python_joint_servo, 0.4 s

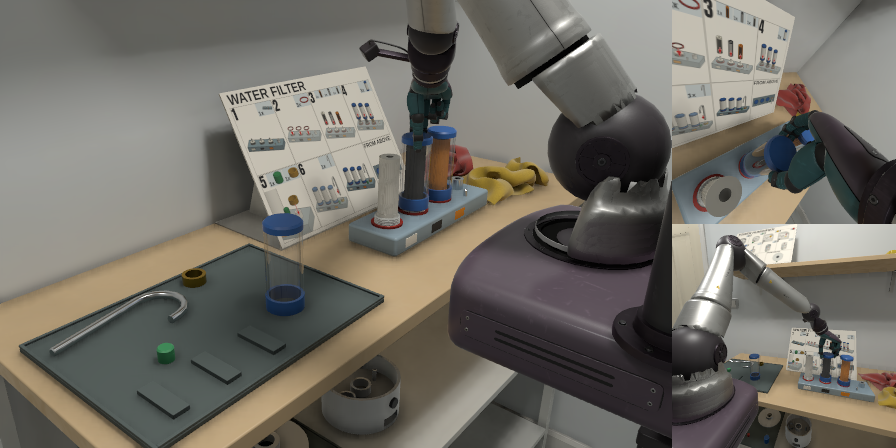R joints -14 39 -59 108 50 20 -13, 483 -298 181, 0 0 -100, 53 -85 0, 52, tips 14 12 124, 24 80 126, 6 78 126, -10 43 56, -22 41 51. Torso joints 754. Base. Camera -124 648 484, 60 -70 -39, -76 -65 0
arm.servo_j([-0.237, 0.689, -1.025, 1.877, 0.867, 0.350, -0.220])
arm.gripper.move(0.052)
arm.move_thumb(0.014, 0.012, 0.124)
arm.move_index(0.024, 0.080, 0.126)
arm.move_middle(0.006, 0.078, 0.126)
arm.move_ring(-0.010, 0.043, 0.056)
arm.move_little(-0.022, 0.041, 0.051)
torso.move(0.754)
base.move(0.000, 0.000, 0.000)

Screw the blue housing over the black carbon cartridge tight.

arm.servo_j([0.342, 0.479, -0.431, 1.870, 1.087, 0.364, -1.170])
arm.gripper.move(0.071)
arm.move_thumb(0.015, 0.004, 0.124)
arm.move_index(0.024, 0.088, 0.126)
arm.move_middle(0.006, 0.091, 0.125)
arm.move_ring(-0.010, 0.041, 0.060)
arm.move_little(-0.021, 0.038, 0.055)
